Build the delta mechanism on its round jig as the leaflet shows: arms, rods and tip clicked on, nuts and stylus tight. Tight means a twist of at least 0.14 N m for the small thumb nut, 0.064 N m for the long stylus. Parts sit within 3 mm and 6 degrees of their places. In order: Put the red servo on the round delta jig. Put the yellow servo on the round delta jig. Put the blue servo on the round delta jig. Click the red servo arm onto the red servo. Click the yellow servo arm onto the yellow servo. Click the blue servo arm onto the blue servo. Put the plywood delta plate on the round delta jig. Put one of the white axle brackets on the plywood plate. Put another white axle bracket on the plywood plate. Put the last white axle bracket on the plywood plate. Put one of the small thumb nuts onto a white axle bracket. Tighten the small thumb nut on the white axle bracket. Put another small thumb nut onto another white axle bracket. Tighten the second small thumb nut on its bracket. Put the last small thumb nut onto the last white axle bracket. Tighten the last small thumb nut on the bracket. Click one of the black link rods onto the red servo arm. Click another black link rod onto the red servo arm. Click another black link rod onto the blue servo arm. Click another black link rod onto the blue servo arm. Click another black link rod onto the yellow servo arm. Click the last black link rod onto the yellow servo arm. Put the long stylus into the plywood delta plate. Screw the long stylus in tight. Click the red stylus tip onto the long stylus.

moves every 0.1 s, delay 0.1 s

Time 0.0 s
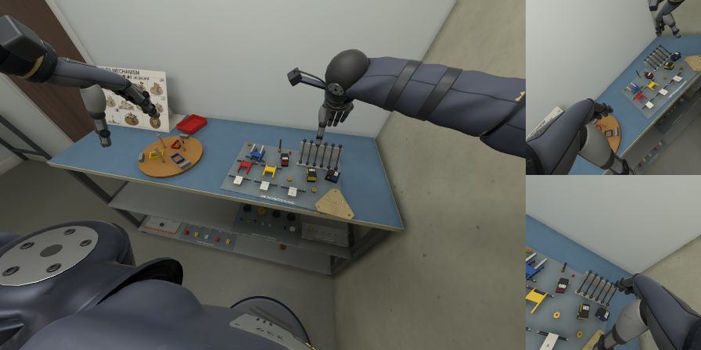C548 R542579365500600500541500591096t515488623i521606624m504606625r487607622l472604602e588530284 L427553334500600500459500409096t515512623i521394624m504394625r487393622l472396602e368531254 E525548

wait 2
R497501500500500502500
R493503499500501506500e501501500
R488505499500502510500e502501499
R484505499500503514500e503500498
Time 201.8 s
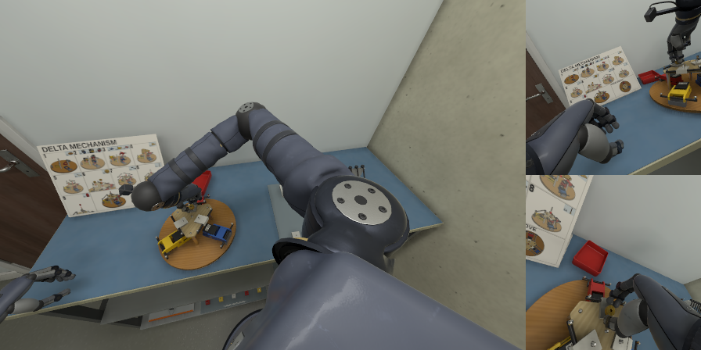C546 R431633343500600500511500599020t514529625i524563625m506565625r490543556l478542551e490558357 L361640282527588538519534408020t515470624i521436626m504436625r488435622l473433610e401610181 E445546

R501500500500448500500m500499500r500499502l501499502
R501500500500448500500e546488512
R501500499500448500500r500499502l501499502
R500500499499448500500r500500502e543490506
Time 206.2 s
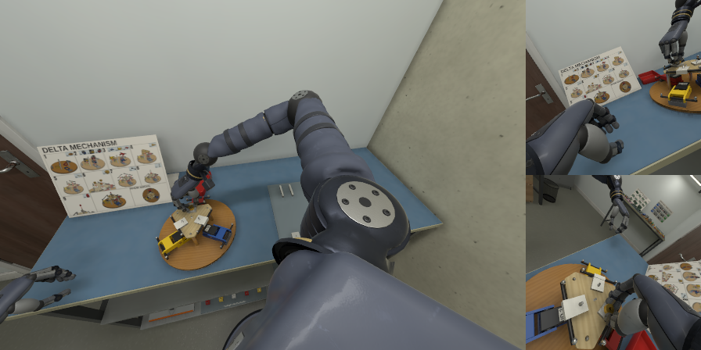C546 R431634343500600501407501464011t514533624i524561626m506559624r490541559l478540553e524554364 L360641282527588538519534408020t515470624i521436626m504436625r488435622l473433610e401610181 E445546

R500500498500527500500
R500500498500528500500t505515495r500501498l500501498
R499500498500530501500
R499500499500532501500
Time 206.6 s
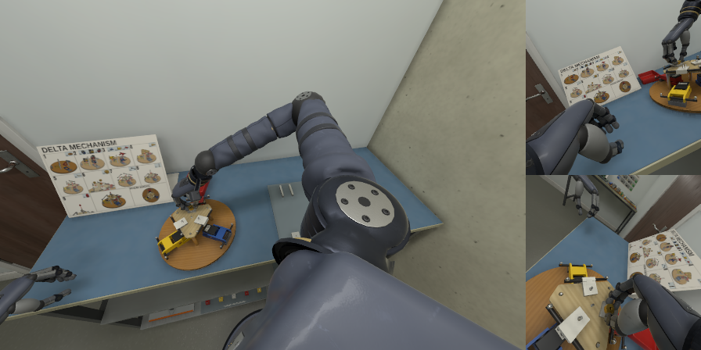C546 R431634343501600500400501505011t514533624i524561625m506559624r490542557l478541551e526554364 L361641282527589538519534408020t515470624i521436626m504436625r488435622l473433610e401610181 E445546

R499499499501538500500
R498500499501546500500
R498500499501552501500e463513497
R498499499501553501500
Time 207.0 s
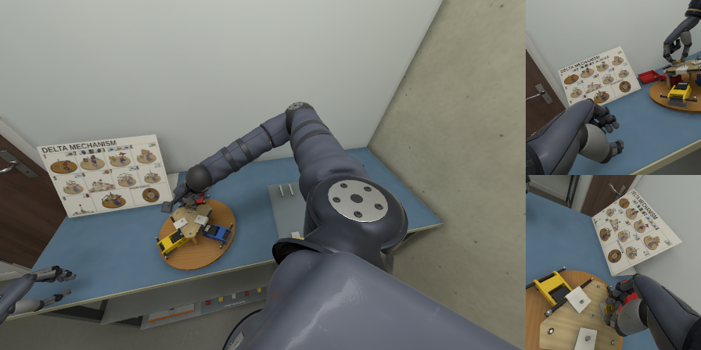C546 R431634343500600500421500561011t514533624i524561625m506559624r490542556l478542551e522561364 L360641282527589538519534408020t515470624i521436626m504436625r488435622l473433610e401610181 E445546

R497499500501553500500
R497499500500553500500e452512488
R498500500500553500500
R498500500501552499500e459512484
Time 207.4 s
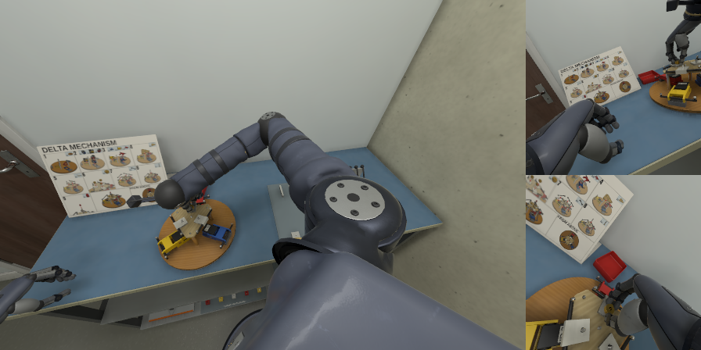C546 R431634343499600499488500599011t514533624i524560625m506559624r490542556l478542551e503566360 L360640282527589538519534408020t515470624i521436626m504436625r488435622l473433610e400610181 E445546

R498500501501552499500e459497484
R498500501500551499500e461483485
R498499501500536499500e475484490
hold
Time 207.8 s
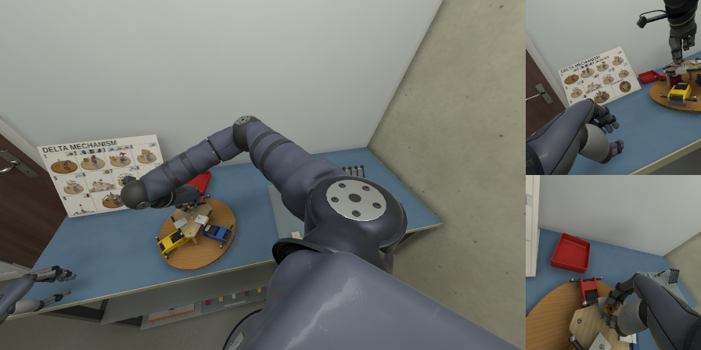C545 R431634343500600500558500581011t514534624i524561625m506559624r490542556l478542551e487566354 L360641282527588538519534408020t515470624i521436626m504436625r488435622l473433610e401610181 E445546

R499499501500503500500
Rt506514496i498490497r500501499
Rt505512497i498491497m500497499
R499499502t502505499i499496499m500499500r500501500
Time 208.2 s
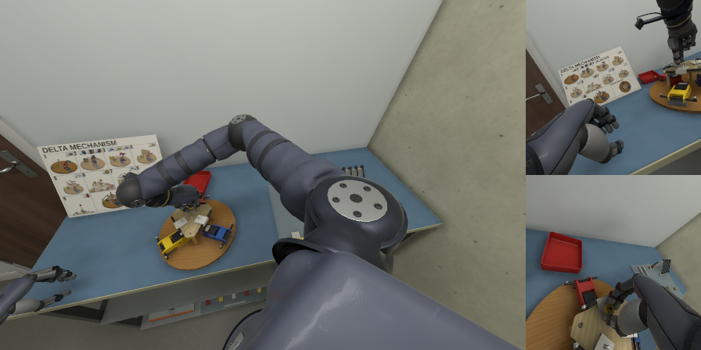C546 R431634342500600500563500578011t514534624i524561626m506559624r490542556l478542551e484564353 L360641282527588538519534408020t515470624i521436626m504436625r488435622l473433610e401610181 E445546

R499498502501499500500t500499500i500501500m500501500r500499501e498491500
R499498502501483500500t500498500i500502500m500502500e501480503
R499498501500462500500t500498500i500503500m500503500
R500498501500450499500t500498500i500503500m500503500
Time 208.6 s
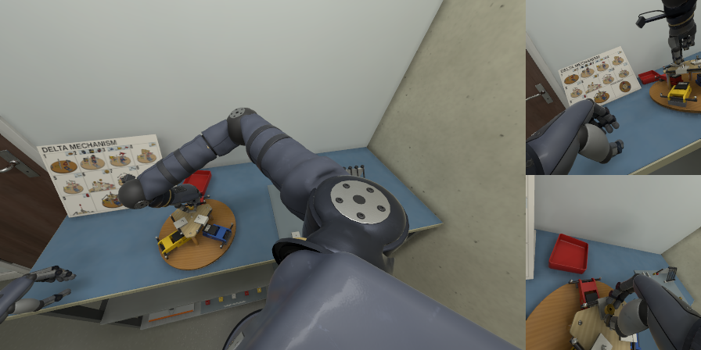C546 R431633343499600501548500588016t514531625i524562626m506561625r490542556l478542551e485560354 L361640282527588538519534408020t515470624i521436626m504436625r488435622l473433610e401609181 E445546

R500499500500448499500
R501500500500448500500
R501500500500448500500m500499500
R500500500500448500500m500499500r500500501l500499501e544489512
